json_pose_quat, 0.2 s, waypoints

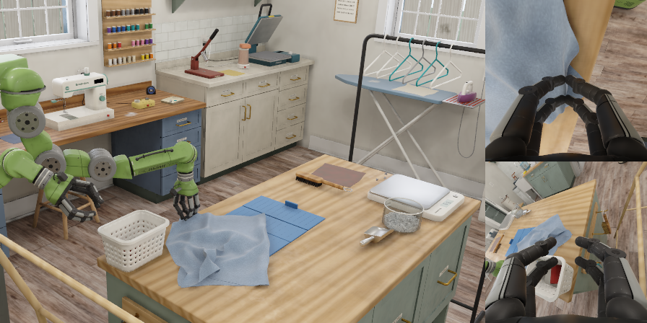R 445 181 1177, 66 53 -53, 28 -83 -48, 28, tips 19 -22 146, 18 22 147, -18 22 147, -18 -22 147. L 336 679 940, 5 1 -100, -99 -14 -5, 0, tips 19 5 147, 18 -9 147, -18 -7 146, -18 3 147. Camera 1706 -711 1924, -58 73 -36, 77 64 5
{"right": {"position": [0.445, 0.181, 1.177], "rotation": [0.291, -0.875, -0.033, -0.385], "gripper": 0.028, "thumb": [0.019, -0.022, 0.146], "index": [0.018, 0.022, 0.147], "middle": [-0.018, 0.022, 0.147], "ring": [-0.018, -0.022, 0.147]}, "left": {"position": [0.336, 0.679, 0.940], "rotation": [0.018, -0.755, 0.655, -0.015], "gripper": 0.000, "thumb": [0.019, 0.005, 0.147], "index": [0.018, -0.009, 0.147], "middle": [-0.018, -0.007, 0.146], "ring": [-0.018, 0.003, 0.147]}}

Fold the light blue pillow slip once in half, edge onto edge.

{"right": {"position": [0.445, 0.180, 1.178]}, "left": {"position": [0.337, 0.680, 0.950], "thumb": [0.019, -0.029, 0.123], "index": [0.018, 0.038, 0.110], "middle": [-0.018, 0.038, 0.110], "ring": [-0.018, -0.043, 0.107]}}
